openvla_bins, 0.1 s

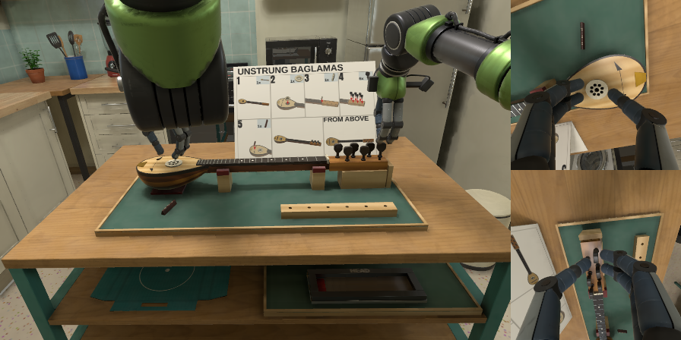R 293 -80 740, 4 90 43, -4 43 -90, 13, tips 0 -15 145, 12 14 146, -12 14 146. L -206 -48 767, 5 90 44, -92 -13 37, 34, tips 0 26 145, 12 -25 146, -12 -25 147. Base. Camera 1289, -5 -90 -44

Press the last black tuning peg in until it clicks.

128 127 128 128 128 128 12 128 130 128 128 126 128 128 126 128 128 128 128 128 128 128 68 128 128 128 128 128 128 128 128 128 128 128 128
